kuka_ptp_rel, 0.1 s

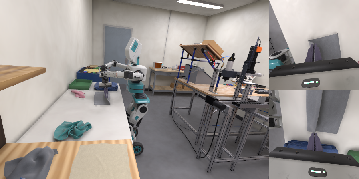R joints 101 31 -101 97 -75 86 -23, 437 -121 921, -11 0 -99, 99 -4 -11, 2. L joints 111 59 -114 107 103 -86 -47, 412 297 917, -11 0 -99, 99 -4 -11, 4. Torso joints 334. Base. Camera 397 1733 1455, -19 -94 -29, -98 17 9

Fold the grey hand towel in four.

R: PTP_REL {A1 -0.78, A2 -1.33, A3 -0.04, A4 -3.63, A5 0.18, A6 0.37, A7 -1.79}
R: GRIP(0.0)
L: PTP_REL {A1 -1.15, A2 -1.76, A3 0.21, A4 -3.43, A5 0.60, A6 -0.25, A7 -1.94}
L: GRIP(0.0)
